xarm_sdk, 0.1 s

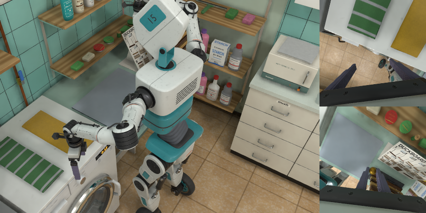R 488 -268 1150, 0 -1 -100, 52 -85 1, 26. L 150 517 947, 0 0 -100, 64 -77 -1, 128. Base. Camera -671 1008 2254, 43 -57 -71, -77 -64 5
right.set_servo_cartesian([487.6, -268.0, 1149.7, 179.7, 0.1, 31.3])
right.set_gripper_position(172)
left.set_servo_cartesian([149.5, 517.1, 946.8, -179.7, 0.1, 40.1])
left.set_gripper_position(850)
base.move(0.0, 0.0, 0.0)

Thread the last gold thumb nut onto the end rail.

right.set_servo_cartesian([486.9, -272.6, 1150.4, 179.7, 0.1, 32.0])
right.set_gripper_position(0)
left.set_servo_cartesian([149.5, 517.3, 946.7, -179.7, 0.1, 40.1])
